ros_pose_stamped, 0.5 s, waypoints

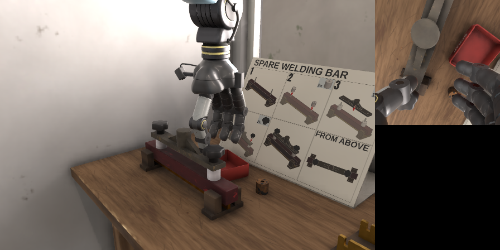R 658 -521 138, 0 1 -100, 75 -66 -1, 57, tips 0 -44 177, 30 36 178, 0 37 178, -30 36 178. Camera -70 -401 426, 94 -7 -33, -9 -100 -3
pose: {position: {x: 0.6578, y: -0.5205, z: 0.1382}, orientation: {x: -0.911, y: -0.413, z: -0.001, w: 0.003}}
gripper: {position: 0.0572}
thumb: {thumb_x: 0.0000, thumb_y: -0.0438, thumb_z: 0.1765}
index: {index_x: 0.0303, index_y: 0.0364, index_z: 0.1779}
middle: {middle_x: 0.0000, middle_y: 0.0367, middle_z: 0.1784}
ring: {ring_x: -0.0303, ring_y: 0.0364, ring_z: 0.1779}

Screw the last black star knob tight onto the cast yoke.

pose: {position: {x: 0.6285, y: -0.5585, z: 0.1392}, orientation: {x: -0.828, y: -0.560, z: 0.001, w: -0.001}}
gripper: {position: 0.0483}
thumb: {thumb_x: 0.0000, thumb_y: -0.0358, thumb_z: 0.1758}
index: {index_x: 0.0303, index_y: 0.0365, index_z: 0.1779}
middle: {middle_x: 0.0000, middle_y: 0.0364, middle_z: 0.1783}
ring: {ring_x: -0.0303, ring_y: 0.0366, ring_z: 0.1779}
